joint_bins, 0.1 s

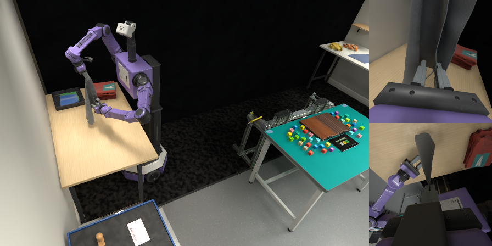R joints 161 -6 32 86 42 -107 78, 401 -8 1235, -31 6 -95, -21 -98 0, 2. L joints 70 64 79 127 157 12 -102, 394 14 999, 19 -94 -28, -98 -20 0, 24. Torso joints 810. Base. Camera 761 1651 2219, -47 -60 -65, -83 56 8

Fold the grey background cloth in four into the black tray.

128 128 128 128 128 128 128 0 128 128 128 128 128 128 128 65 128 128 128 128
